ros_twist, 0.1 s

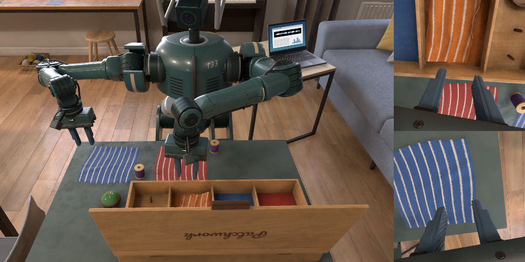R 293 -371 102, 0 8 -100, 0 -100 -8, 35. L 471 -26 130, 0 -1 -100, -15 -99 1, 36. Base. Camera 1060 -9 746, -79 1 -62, 2 100 0

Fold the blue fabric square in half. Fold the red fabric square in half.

right_twist: {linear: {x: 0.000, y: 0.000, z: 0.000}, angular: {x: 0.00, y: 0.00, z: 0.00}}
right_gripper: {position: 0.035}
left_twist: {linear: {x: -0.009, y: -0.009, z: 0.011}, angular: {x: 0.00, y: 0.00, z: 0.00}}
left_gripper: {position: 0.036}
cmd_vel: {linear: {x: 0.000, y: 0.000}, angular: {z: 0.00}}
